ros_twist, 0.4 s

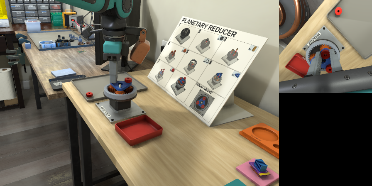R 475 282 112, 0 0 -100, 42 91 0, 22. Camera 255 -378 394, 39 81 -43, 91 -41 5

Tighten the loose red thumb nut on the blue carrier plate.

twist: {linear: {x: 0.001, y: 0.001, z: -0.002}, angular: {x: -0.01, y: 0.01, z: -0.81}}
gripper: {position: 0.000}
